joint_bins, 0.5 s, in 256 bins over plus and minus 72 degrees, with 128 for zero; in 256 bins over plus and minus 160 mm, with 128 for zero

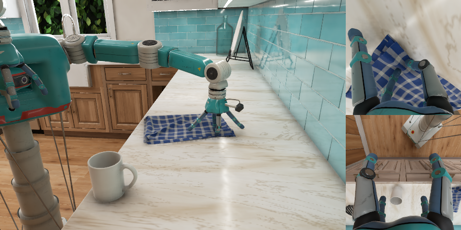R joints 106 28 -69 84 107 -97 -10, 418 0 233, 0 0 -100, 0 100 0, 126, tips 0 -73 123, 72 0 123, 0 72 123, -72 0 123. L joints 70 60 -76 34 -81 81 -47, 548 579 16, 0 0 -100, 83 -55 0, 16, tips 0 14 123, 94 0 111, 0 -16 124, -96 0 109. Torso joints 478. Camera 1141 -23 401, -77 53 -36, 58 81 -3

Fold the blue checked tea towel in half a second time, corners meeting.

128 128 128 128 128 128 128 255 128 128 128 128 128 128 128 128 128 128 128 128 128 128 128 127 128 128 128 0 128 126 128 128 128 128 128 130 127 128 128 128 128
